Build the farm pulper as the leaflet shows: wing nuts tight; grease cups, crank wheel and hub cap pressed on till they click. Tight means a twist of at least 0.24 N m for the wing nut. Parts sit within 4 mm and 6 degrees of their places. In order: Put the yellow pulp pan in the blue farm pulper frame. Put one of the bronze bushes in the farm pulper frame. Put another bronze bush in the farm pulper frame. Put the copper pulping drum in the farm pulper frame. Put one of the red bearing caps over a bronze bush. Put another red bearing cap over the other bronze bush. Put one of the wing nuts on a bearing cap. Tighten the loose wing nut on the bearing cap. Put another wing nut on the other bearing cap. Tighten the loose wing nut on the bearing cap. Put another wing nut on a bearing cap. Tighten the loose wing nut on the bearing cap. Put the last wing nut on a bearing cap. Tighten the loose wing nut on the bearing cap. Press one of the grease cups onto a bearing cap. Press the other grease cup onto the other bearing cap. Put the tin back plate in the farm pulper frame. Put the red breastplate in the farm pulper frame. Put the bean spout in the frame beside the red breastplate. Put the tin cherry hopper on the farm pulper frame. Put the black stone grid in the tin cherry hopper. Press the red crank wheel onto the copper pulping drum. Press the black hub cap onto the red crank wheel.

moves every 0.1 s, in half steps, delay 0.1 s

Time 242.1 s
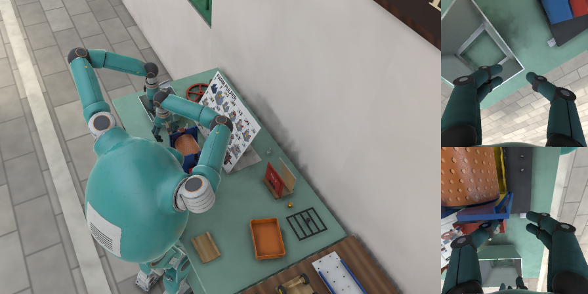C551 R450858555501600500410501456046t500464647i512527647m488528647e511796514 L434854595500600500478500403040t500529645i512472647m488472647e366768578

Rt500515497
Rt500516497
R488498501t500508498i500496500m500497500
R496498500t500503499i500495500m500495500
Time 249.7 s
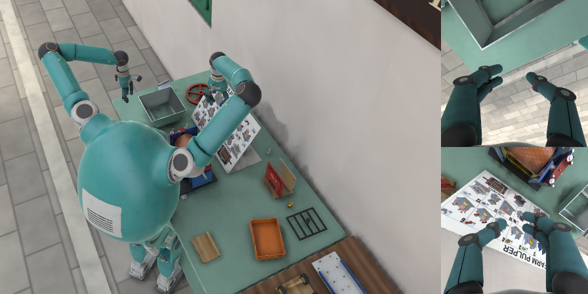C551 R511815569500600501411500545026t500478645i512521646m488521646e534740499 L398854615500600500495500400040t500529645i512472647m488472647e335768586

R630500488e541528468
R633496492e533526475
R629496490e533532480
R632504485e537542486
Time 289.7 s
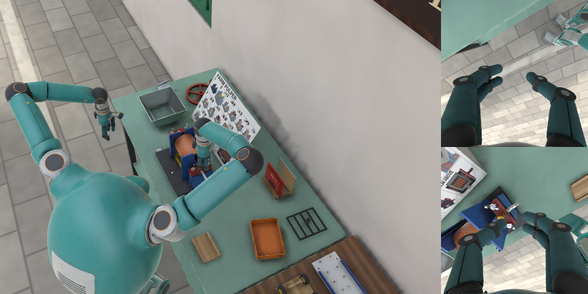C551 R498839501502600505486505401026t500478646i512522647m488521647e533755438 L386854553501600500496500400040t500529645i512472647m488472647e322768524

R586478420497542503500
R584480419497544503500e527508391
R584484421495544502500
R585486424496542500500
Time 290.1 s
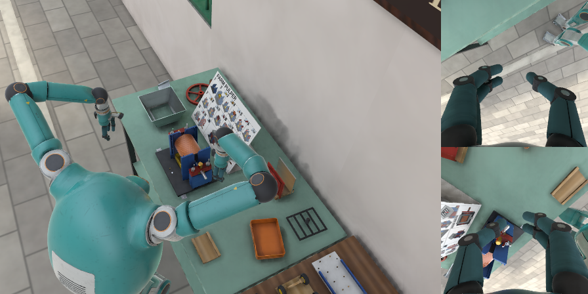C551 R516834484500600503457503410026t500478646i512522647m488521647e541756415 L386854553501600500496500400040t500529645i512472647m488472647e322768524

R585488428496536500500
R576488438497528501500
R562488449497520501500
R535494472498510499500
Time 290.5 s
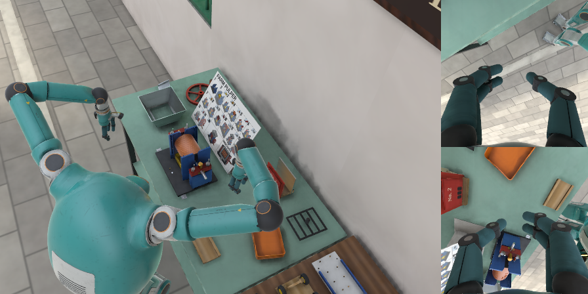C551 R533831468500600501435500424026t500478646i512522647m488521647e544762395 L386854553500600500496500400040t500529645i512472647m488472647e322768524

R510498492
hold
hold
hold
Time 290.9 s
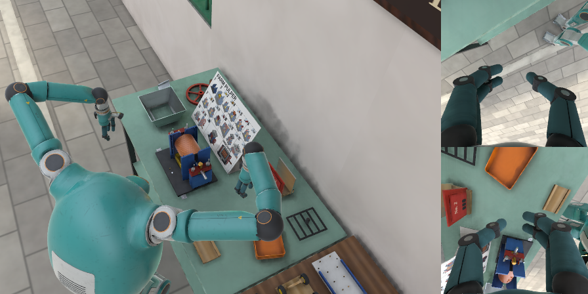C551 R538830465500600500431500427026t500478646i512522647m488521647e544764390 L386854553500600500496500400040t500529645i512472647m488472647e322768524

B501501499
B502504497
B503507494
B504509492
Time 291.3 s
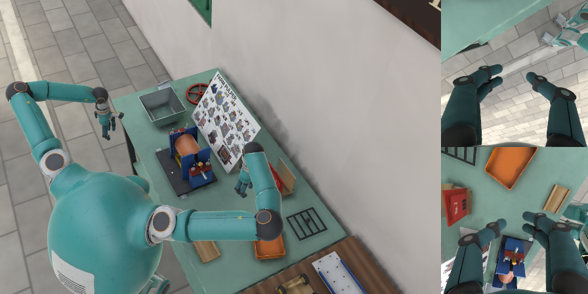C551 R537830465500600500431500428026t500478646i512522647m488521647e543764390 L386854554500600500495500400040t500529645i512472647m488472647e322768525

B506511490
B507514488
B509517486
B510519484
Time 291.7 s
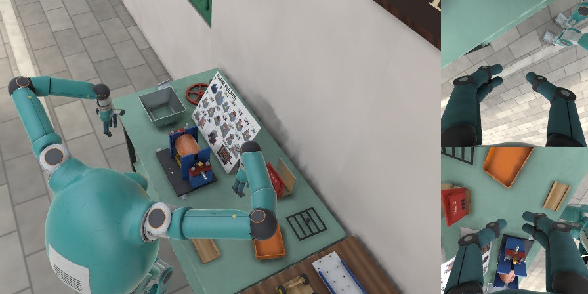C551 R535830465500600500429500430026t500478646i512522647m488521647e539764391 L387854560500600500492500400040t500529645i512472647m488472647e322768532

B511521482
B512523480
B513525478
B514527476
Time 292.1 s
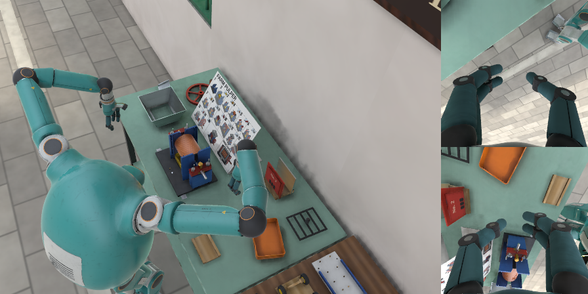C551 R531830467500600500425500434026t500478646i512522647m488521647e531764393 L388854570500600500486500401040t500529645i512472647m488472647e323768545

B515529474
B516531473
B517532472
B518534471
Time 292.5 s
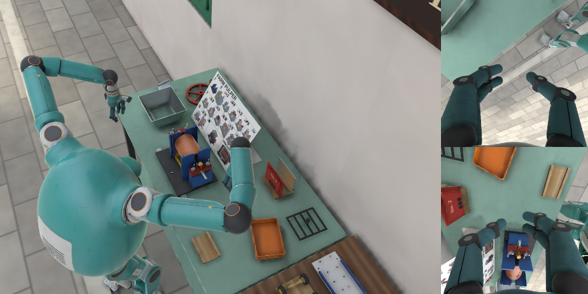C551 R526830470500600500420500440026t500478646i512522647m488521647e521764395 L392854584500600500478500402040t500529645i512472647m488472647e324768563

B519535469
B520537468
B520537467
B521538466
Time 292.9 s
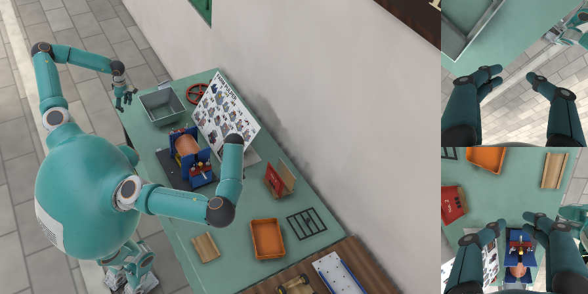C551 R521830474500600500415500448026t500478646i512522647m488521647e509764400 L397854600500600500469500405040t500529645i512472647m488472647e328768585

B521539466
B521539466
B521539466
B521540465
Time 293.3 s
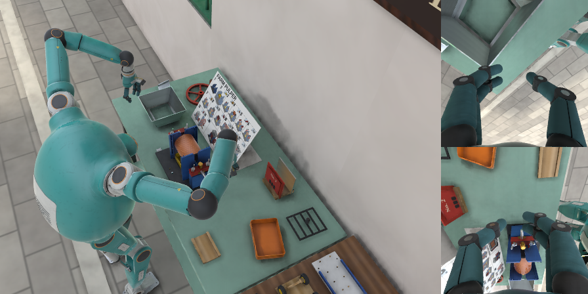C551 R515830479500600500410500457026t500478646i512522647m488521647e495764407 L405854617500600500460500408040t500529645i512472647m488472647e335768609

B522540465
B522539465
B521539466
B521539466
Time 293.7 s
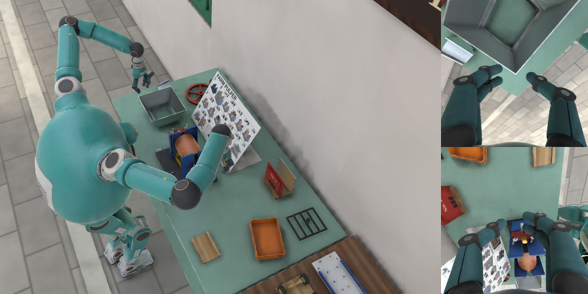C551 R510830485500600500406500467026t500478646i512522647m488521647e483764415 L415854633500600500450500413040t500529645i512472647m488472647e344768633

B520538466
B520537467
B519536468
B519535470
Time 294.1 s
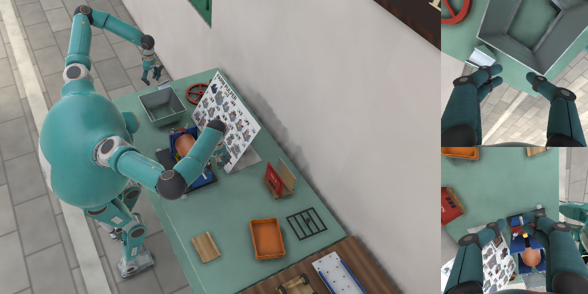C551 R505830490500600500403500476026t500478646i512522647m488521647e471764423 L426854647500600500442500419040t500529645i512472647m488472647e356768654

B518534471
B517533471
B516531472
B516529474
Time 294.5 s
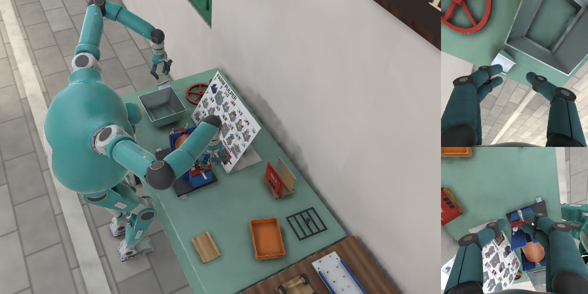C551 R502830496500600500401500485026t500478646i512522647m488521647e462764432 L437854659500600500435500424040t500529645i512472647m488472647e367768673

B515527477
B513525479
B512523480
R499500497500502500500 B511522481
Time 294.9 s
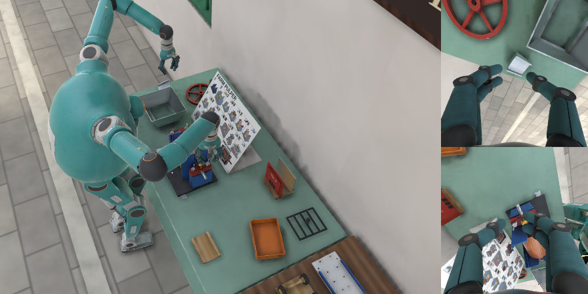C551 R500830500500600500400500492026t500478646i512522647m488521647e455764440 L446854668500600500430500429040t500529645i512472647m488472647e378768686

B510519483
B508516486
B507514488
B506512490
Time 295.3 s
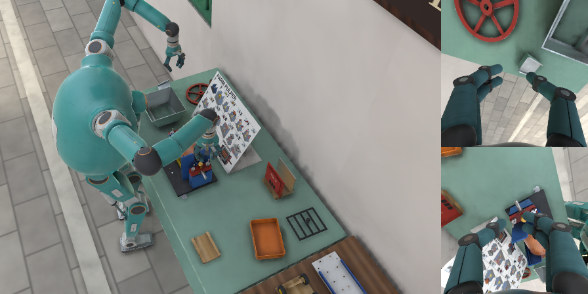C551 R498830503500600500400500498026t500478646i512522647m488521647e450764446 L453854673500600500426500432040t500529645i512472647m488472647e386768696

B505509492
B503506494
B502504497
hold
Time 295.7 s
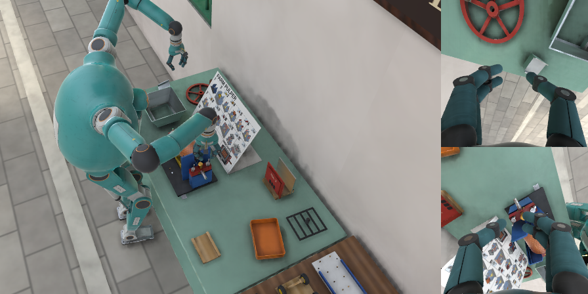C551 R498830505500600500400500500026t500478646i512522647m488521647e448764448 L456854676500600500425500434040t500529645i512472647m488472647e391768700

hold
hold
L537498490500484500500i500502500m500501500
L571498484500466500500t500496499i500504499m500503499
L570498490502452501500t500499500i500502499m500501500
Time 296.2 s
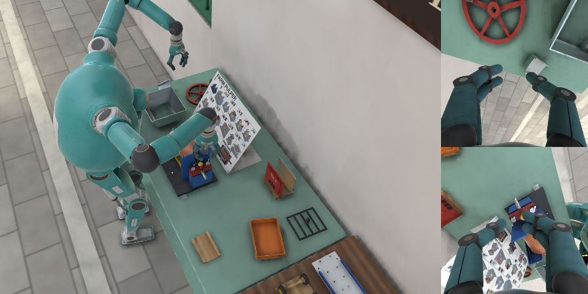C551 R497830505500600500400500500026t500478646i512522647m488521647e448764449 L459853675501600500428500431039t500529645i512472647m488472647e394767700

L549496502502444501500t500500501i500499500
L536494507501442498500i500498500e530494487
L534496507502442496500e525492487
L536498507501442498500e528496486
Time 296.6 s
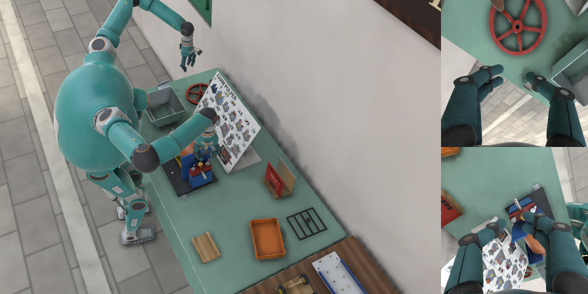C551 R498830505500600500400500500026t500478646i512522647m488521647e448764449 L471853674500600501460501408038t500528645i512474646m488473646e405767696

L535500509501442498500e528498486
L532502508503442499500
L530504507503440499500
L531500505501442498500
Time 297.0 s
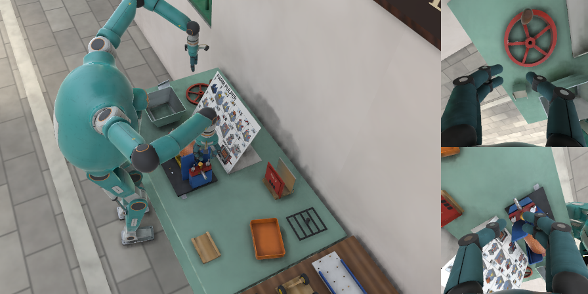C551 R498830505500600500400500500026t500478646i512522647m488521647e448764449 L478853676500600502503502400038t500528646i512473646m488473646e411766693

L530502502501442498500
L530504502501440498500
L532504501502440496500e528496482
L530504501502442496500
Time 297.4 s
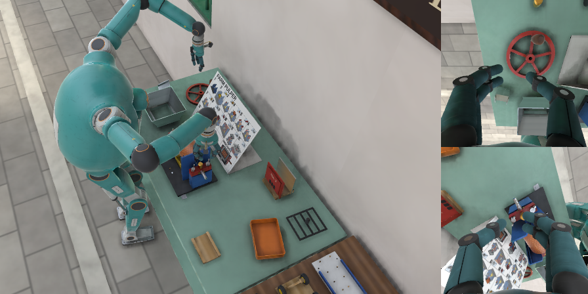C551 R498830505500600500400500500026t500478646i512522647m488521647e448764449 L485853677500600503546502411038t500528646i512473646m488473646e417767690

L530504501502442496500
L527504503501442498500
L527508503501442498500
L527508503502442496500
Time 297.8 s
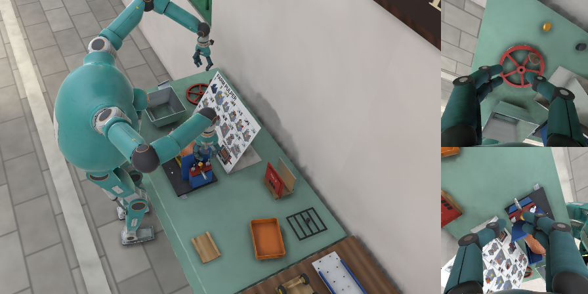C551 R498830505500600500400500500026t500478646i512522647m488521647e448764449 L491854677501600504579502439038t500528646i512473646m488473646e423767686

L528508502502442496500
L528506502502442496500e525500478
L527506503500440496500e525500478
L527508503500440496500
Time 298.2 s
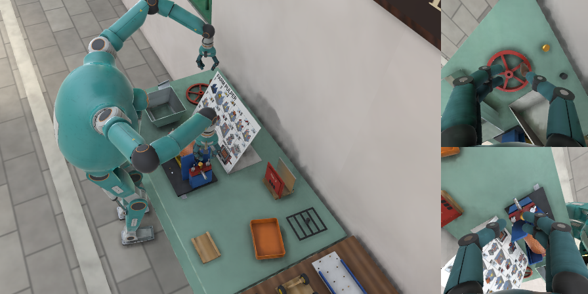C551 R498830505500600500400500500026t500478646i512522647m488521647e448764449 L497856677501600505598500478038t500528646i512473646m488473646e428768682

L527512503502442496500
L530512502502442496500
L530510502500442496500
L530512502500442496500
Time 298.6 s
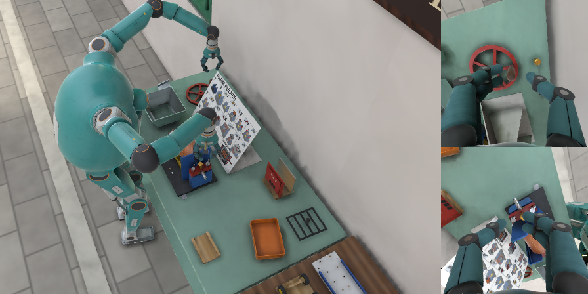C551 R498830505500600500400500500026t500478646i512522647m488521647e448764449 L503858678502600506598497522038t500528646i512473646m488473646e434770678

L530514502500442496500
L530514502502440496500
L530516502502442496500
L532518501501442494500e524534480
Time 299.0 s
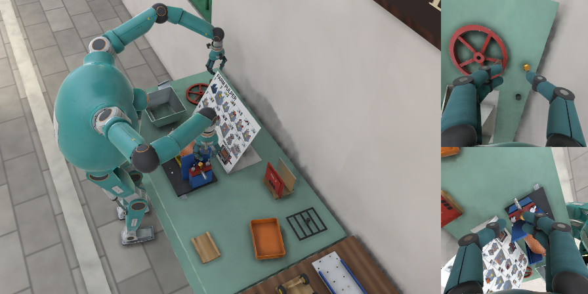C551 R498830505500600500400500500026t500478646i512522647m488521647e448764449 L510861678502600507579495562038t500528646i512473646m488473646e439775673

L534520502501442494500
L532524501500442496500
L534530498500446496500
L531538499502460496500
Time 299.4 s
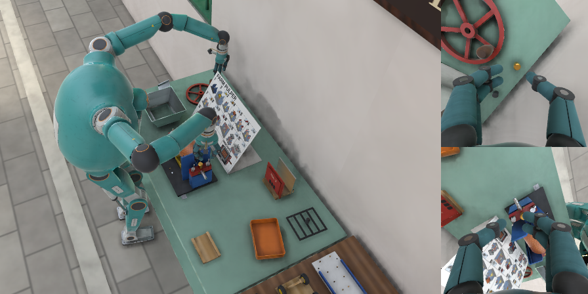C551 R498830505500600500400500500026t500478646i512522647m488521647e448764449 L517865679502600508545492589038t500528646i512473646m488473646e445783667

L526546501502476496500
L514550502501490498500
L505544502
L501528503
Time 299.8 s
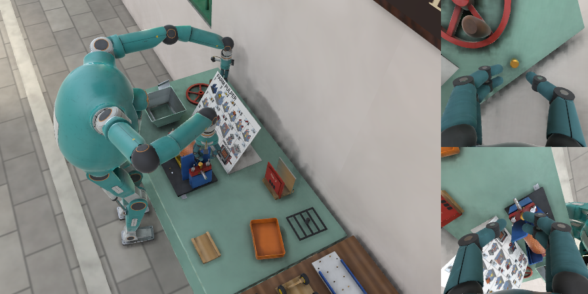C551 R498830505500600500400500500026t500478646i512522647m488521647e448764449 L522874678502600508525491596038t500528646i512473646m488473646e450796660

hold
hold
hold
L500478504498500490500
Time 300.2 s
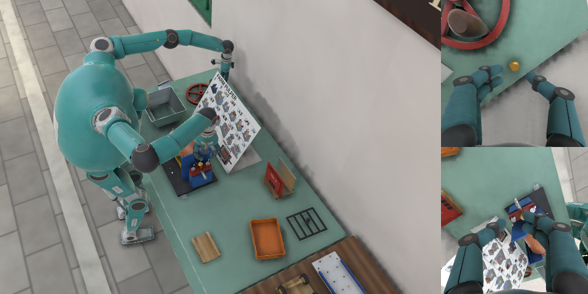C551 R498830505500600500400500500026t500478646i512522647m488521647e448764449 L522878679502600508525491596038t500528646i512473646m488473646e450799659

L498458505496500480500
L498468504495500482500
L498502499
L502530501
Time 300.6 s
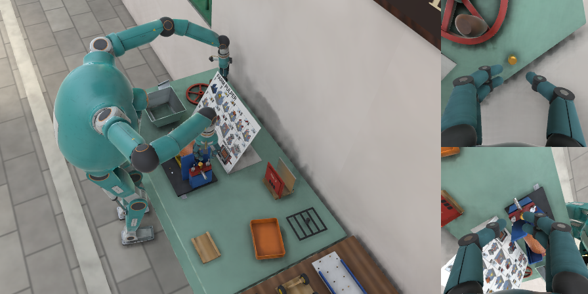C551 R497830505500600500400500500026t500478646i512522647m488521647e448764449 L522873679512599506525491597038t500528646i512473646m488473646e446788667

L503538499
L500528500
hold
hold
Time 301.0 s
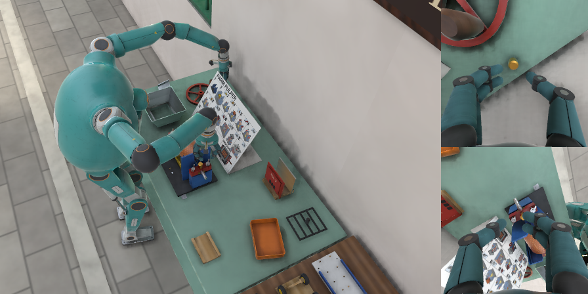C551 R498830505500600500400500500026t500478646i512522647m488521647e448764449 L522879680512599506525492597038t500528646i512473646m488473646e446792667

hold
L501528498
L502552496500498500500
L499550497
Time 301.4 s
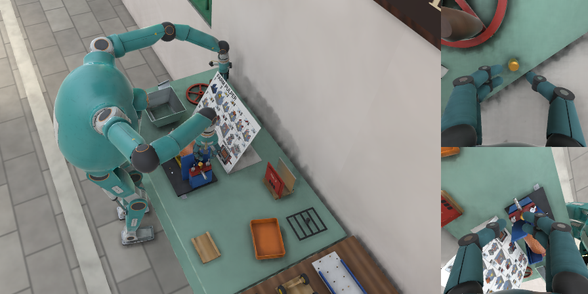C551 R498830505500600500400500500026t500478646i512522647m488521647e448764449 L522882679512599506525492597038t500528646i512473646m488473646e447794666

L503530499
L502520501
L500522500
L502514501
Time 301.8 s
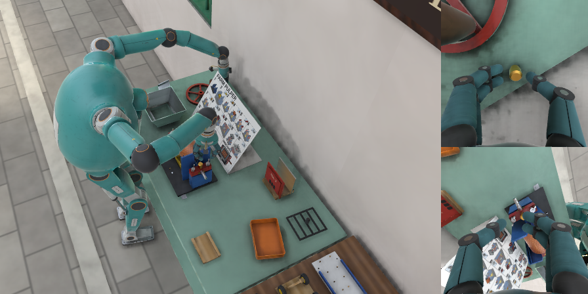C551 R498830505500600500400500500026t500478646i512522647m488521647e448764449 L522889679512599506524492597038t500528646i512473646m488473646e448801664

hold
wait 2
Lt500494500i500504500m500505500
hold
Li500504500m500505500
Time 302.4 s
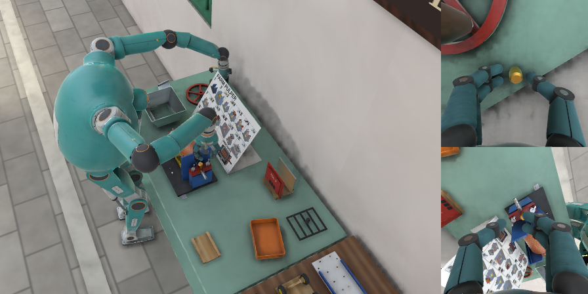C551 R498830505500600500400500500026t500478646i512522647m488521647e448764449 L522891679512599506524492597037t500527646i512473646m488474646e448803663

Lt500494499i500504500m500505500
Lt500494500i500504500m500505500
Li500504500m500505500
Lt500495500i500504500m500505500
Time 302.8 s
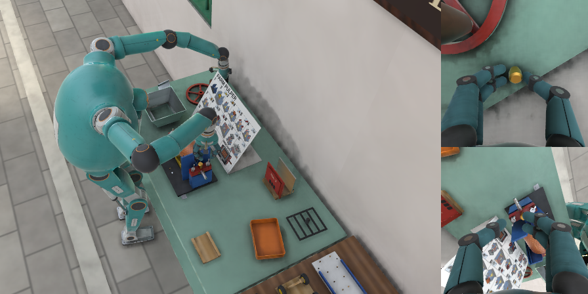C551 R498830505500600500400500500026t500478646i512522647m488521647e448764449 L523891679512599506524492597024t500520645i512478646m488480647e448803663

Lt500495500i500504500m500505500
Lt500495500i500504500m500505500
Lt500499500i500499500m500505500
Lt500500499i500499500m500505500
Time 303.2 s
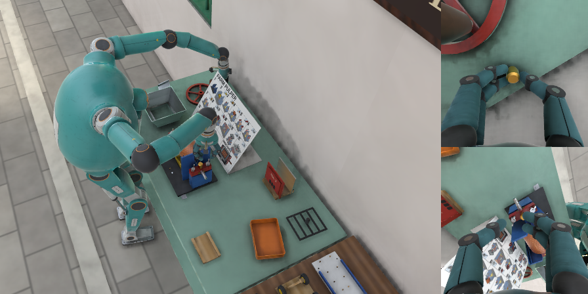C551 R498830505500600500400500500026t500478646i512522647m488521647e448764449 L523890679512599506524492597015t500515646i512482647m488485647e448803663

Lt500495498i500503499m500502499
Lt500490496i500507498m500504498
Lt500492497i500505498m500502498
L500492500t500492497i500506498m500504498
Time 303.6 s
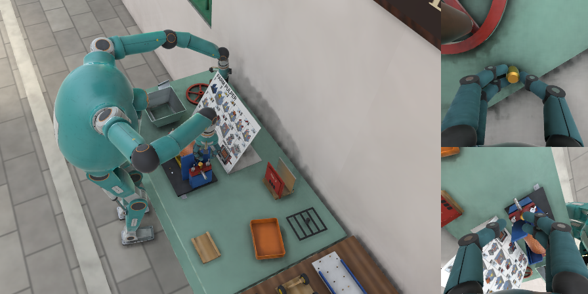C551 R498830505500600500400500500026t500478646i512522647m488521647e448764449 L523890679512599506524492597013t500514645i512482646m488487647e448803663

L498478499m500505498
L498468499i500507498
L498464499
L498472499
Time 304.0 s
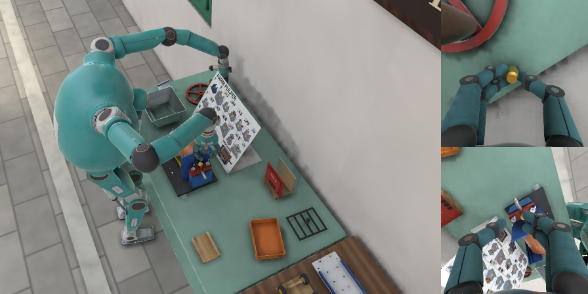C551 R498830505500600500400500500026t500478646i512522647m488521647e448764449 L522887679512599506524491597012t500513645i512481646m488487646e447799665

Li500508498
Lt500492497m500506498
hold
hold
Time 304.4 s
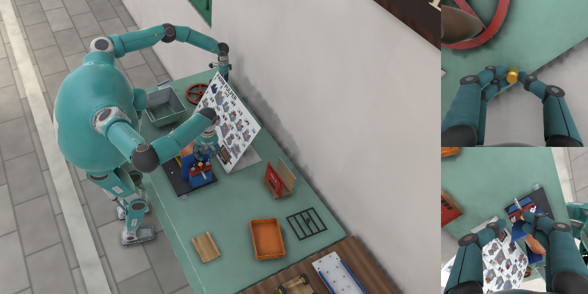C551 R498830505500600500400500500026t500478646i512522647m488521647e448764449 L522883679512599506524491597012t500513645i512481646m488487646e447796666

L486462492500508500500
L470422484501518503500i500509497
L453394479501530503500t500491496m500507497e459386537
L438394472502542505500t500490496
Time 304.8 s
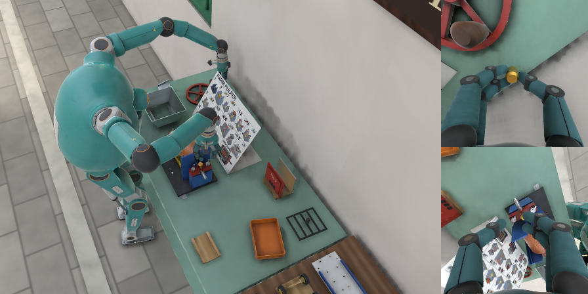C551 R498830505500600500400500500026t500478646i512522647m488521647e448764449 L519875677512599505530491595012t500513645i512482647m488487646e444786670

L430396466501552507500
L423410461500556509500
L420434453500558509500
L422456445499560506500
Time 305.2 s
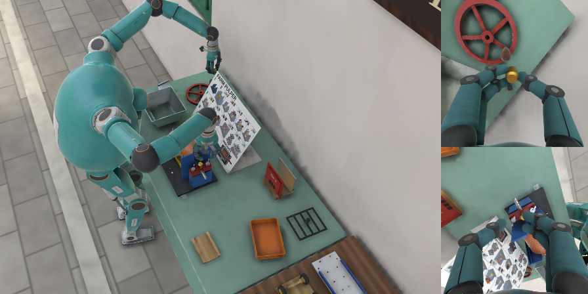C551 R498830505500600500400500500026t500478646i512522647m488521647e448764449 L504854670510599503561492578011t500513645i512482646m488488646e431765678

L434476427499560506500
L451490410499558506500
L464494400498558505500e507484484
L470492401498558504500e515484476
